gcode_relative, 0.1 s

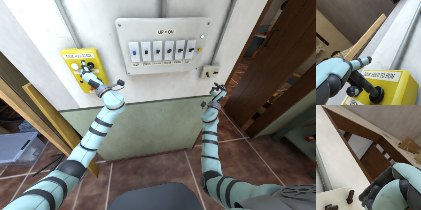R 539 -423 1172, 97 -4 26, -18 -82 54, 0, tips 18 37 67, 15 40 104, 5 37 62. L 582 204 1297, 96 14 22, 24 -79 -56, 0, tips 43 -74 76, 15 -39 104, 5 -37 62. Camera 83 -15 1500, 71 -12 -69, -16 -99 0

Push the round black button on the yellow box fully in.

T1 G91 G1 X0.4 Y1.0 Z0.2
T2 G91 G1 X0.2 Y1.1 Z-0.2
